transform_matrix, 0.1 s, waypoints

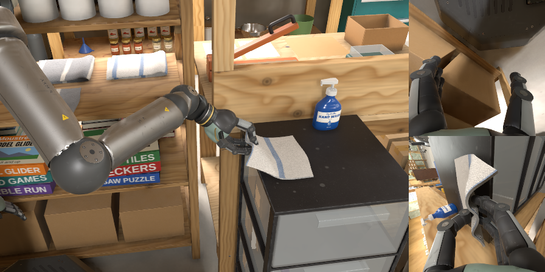R 515 -574 935, 53 -53 -66, -47 46 -75, 3, tips 0 -10 146, 23 -2 146, 0 11 149, -23 1 146. L 98 247 437, 9 0 -100, -97 21 -9, 126, tips 0 75 145, 23 -74 147, 0 -74 147, -23 -74 147. Camera -238 -1004 1571, 64 50 -58, 61 -79 -1
right matrix: -0.702 -0.470 0.535 0.515 -0.712 0.461 -0.529 -0.574 0.002 -0.752 -0.659 0.935; gripper: 0.003; thumb: 0.000 -0.010 0.146; index: 0.023 -0.002 0.146; middle: 0.000 0.011 0.149; ring: -0.023 0.001 0.146
left matrix: -0.213 -0.973 0.091 0.098 -0.977 0.214 -0.002 0.247 -0.018 -0.089 -0.996 0.437; gripper: 0.126; thumb: 0.000 0.075 0.145; index: 0.023 -0.074 0.147; middle: 0.000 -0.074 0.147; ring: -0.023 -0.074 0.147

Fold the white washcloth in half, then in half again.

right matrix: -0.703 -0.539 0.464 0.518 -0.712 0.533 -0.458 -0.583 0.000 -0.652 -0.758 0.948; gripper: 0.000; thumb: 0.000 0.003 0.140; index: 0.023 -0.005 0.145; middle: 0.000 0.000 0.144; ring: -0.023 -0.004 0.144
left matrix: -0.214 -0.973 0.091 0.098 -0.977 0.214 -0.003 0.247 -0.017 -0.090 -0.996 0.437
